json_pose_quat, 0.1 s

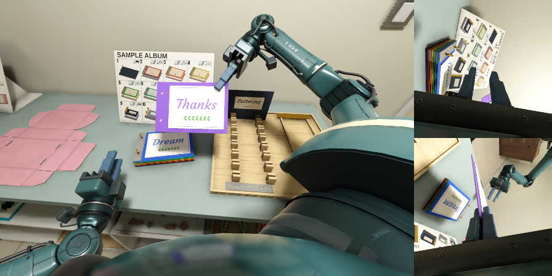R 440 -340 257, -11 82 -56, -52 43 74, 3. L 475 -13 129, 86 -51 3, 1 7 100, 26. Base. Head -36 44. Camera 96 -48 486, 58 -42 -70, -59 -81 0
{"right": {"position": [0.440, -0.340, 0.257], "rotation": [0.081, -0.265, 0.843, 0.462], "gripper": 0.003}, "left": {"position": [0.475, -0.013, 0.129], "rotation": [0.632, 0.595, 0.365, 0.337], "gripper": 0.026}, "base": [0.000, 0.000, 0.000], "head": [-0.627, 0.768]}

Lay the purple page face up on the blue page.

{"right": {"position": [0.473, -0.320, 0.247], "rotation": [0.043, -0.231, 0.819, 0.524], "gripper": 0.000}, "left": {"position": [0.479, -0.035, 0.146], "rotation": [0.687, 0.557, 0.312, 0.346]}}
